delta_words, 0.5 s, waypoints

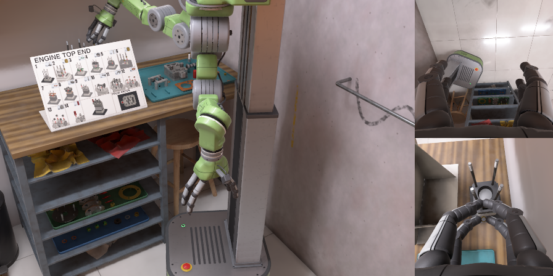R -504 765 1987, -52 80 -31, -50 2 87, 0, tips 18 -7 146, 18 5 146, -18 11 146, -18 -13 146. L 29 857 1012, 0 100 0, -89 0 -46, 126, tips 18 74 147, 18 -74 147, -18 -74 147, -18 74 147. Base. Camera 1782, 1 54 84, 100 -2 0

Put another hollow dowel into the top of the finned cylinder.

R left 51 up 49 away 3 cw 4 tipleft 1 open 1t500504499i500494497m500492497r500507498 L right 0 B500500500
